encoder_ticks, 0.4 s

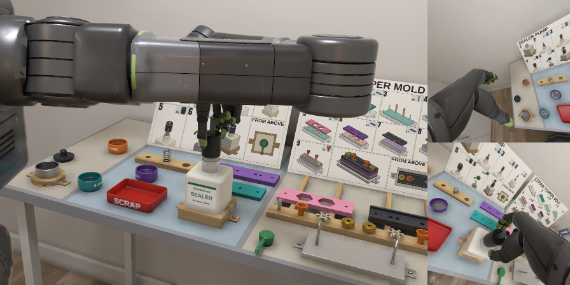R joints 73 95 -76 134 53 -72 73, 355 -408 189, 0 1 -100, 90 -44 0, 58, tips 15 10 124, 24 83 126, 7 83 125, -10 40 66, -21 39 60. L joints 102 -8 -50 69 46 -115 57, 497 -81 472, 0 0 -100, -100 0 0, 96, tips 15 12 123, 21 -106 124, 4 -106 125, -13 -107 122, -28 -104 102. Torso joints 321. Camera -523 -413 516, 93 0 -36, 2 -100 5
2874,3131,1184,3577,2651,1232,2876,58,15,10,124,24,83,126,7,83,125,-10,40,66,-21,39,60,3212,1958,1479,2830,2572,737,2694,96,15,12,123,21,-106,124,4,-106,125,-13,-107,122,-28,-104,102,321

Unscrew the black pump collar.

2920,2998,1141,3565,2616,943,3214,50,15,14,124,24,81,126,7,80,125,-10,40,66,-21,39,60,3204,1960,1476,2837,2570,738,2697,96,15,12,123,21,-106,124,4,-106,125,-13,-107,122,-28,-104,102,325
